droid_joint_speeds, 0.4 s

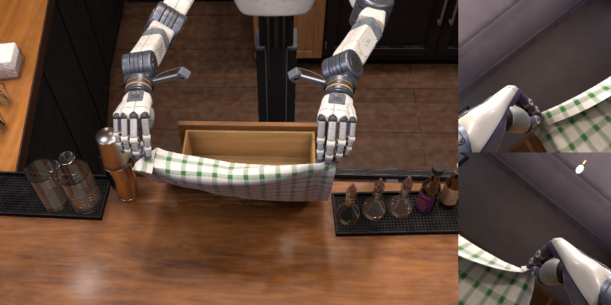R joints 91 13 -31 29 41 -28 -6, 914 -255 1504, 77 8 -63, 63 6 77, 0, tips 13 48 122, 24 51 126, 4 51 125, -13 47 122, -28 49 109. L joints 99 9 -77 31 43 -22 38, 912 118 1497, 77 -11 -63, -63 9 -77, 0, tips 15 -42 124, 21 -49 125, 4 -51 126, -13 -46 121, -27 -49 109. Torso joints 901. Base. Camera 1639 40 2453, -61 -10 -79, -7 100 -7

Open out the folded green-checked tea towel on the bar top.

[0.11, -0.08, 0.02, -0.25, 0.13, 0.11, -0.20, 1.00, 0.000, 0.000, 0.000, 0.000, 0.000, 0.000, 0.000, 0.000, 0.000, 0.000, 0.000, 0.000, 0.000, 0.000, 0.000, 0.02, -0.09, 0.01, -0.19, 0.13, 0.08, -0.17, 1.00, 0.000, 0.000, 0.000, 0.000, 0.000, 0.000, 0.000, 0.000, 0.000, 0.000, 0.000, 0.000, 0.000, 0.000, 0.000, 0.000, 0.000, 0.000, 0.000]
